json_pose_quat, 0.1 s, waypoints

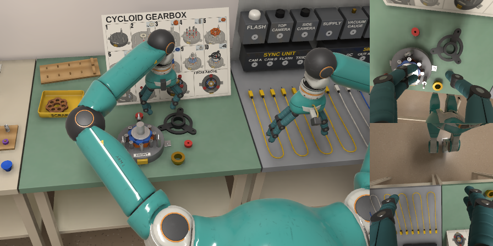R 346 -136 205, 0 0 -100, 0 100 0, 126, tips 0 -75 146, 12 74 147, -12 74 147. L 557 210 129, 0 0 -100, 8 -100 0, 55, tips 0 37 146, 12 -35 147, -12 -35 146. Base. Camera -420 301 1081, 68 -12 -72, -13 -99 4
{"right": {"position": [0.346, -0.136, 0.205], "rotation": [0.000, 0.000, 1.000, 0.000], "gripper": 0.126, "thumb": [0.000, -0.075, 0.146], "index": [0.012, 0.074, 0.147], "middle": [-0.012, 0.074, 0.147]}, "left": {"position": [0.557, 0.210, 0.129], "rotation": [0.002, -0.999, -0.041, -0.001], "gripper": 0.055, "thumb": [0.000, 0.037, 0.146], "index": [0.012, -0.035, 0.147], "middle": [-0.012, -0.035, 0.146]}, "base": [0.000, 0.000, 0.000]}

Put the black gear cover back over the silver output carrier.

{"left": {"position": [0.600, 0.152, 0.090], "rotation": [0.001, -0.995, -0.098, -0.002], "index": [0.012, -0.036, 0.147], "middle": [-0.012, -0.036, 0.147]}}
